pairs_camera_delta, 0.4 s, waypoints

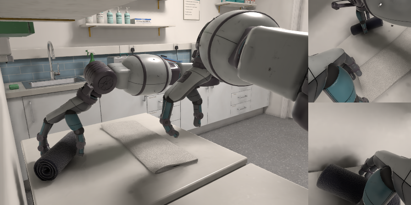R -279 146 695, 1 100 5, -100 0 10, 90, tips 21 3 153, 30 113 155, 6 113 155. L 90 67 668, 17 94 30, 91 -27 33, 60, tips 21 -18 153, 30 -98 155, 5 -98 155. Camera 1200, -3 -97 -26

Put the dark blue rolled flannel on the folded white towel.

R: position x=+0 y=+0 z=+0 grip=-14 thumb thumb_x=+0 thumb_y=+7 thumb_z=+0 index index_x=+0 index_y=-8 index_z=+0 middle middle_x=+0 middle_y=-9 middle_z=+0 | L: position x=+0 y=+0 z=+0 grip=+1 thumb thumb_x=+0 thumb_y=+0 thumb_z=+0 index index_x=+0 index_y=+0 index_z=+0 middle middle_x=+0 middle_y=+0 middle_z=+0
